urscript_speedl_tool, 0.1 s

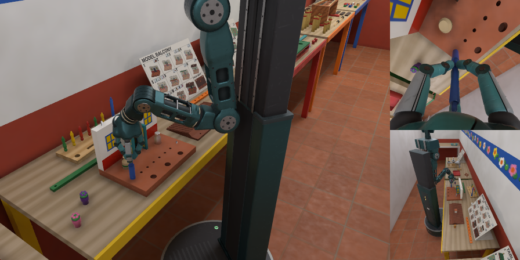R -218 648 874, -2 100 0, 93 2 -38, 8, tips 0 -11 152, 10 6 152, -12 7 152. Base. Camera 774, 0 53 85, 100 0 0

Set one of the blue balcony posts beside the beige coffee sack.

speedl(in_tool([-0.001, -0.005, 0.007, 0.00, 0.00, 0.00]), a=5)
rq_move(255)
set_thumb([0.000, 0.001, -0.010])
set_index([0.000, 0.000, 0.000])
set_middle([0.000, 0.000, 0.000])
set_base([0.000, 0.000, 0.00])
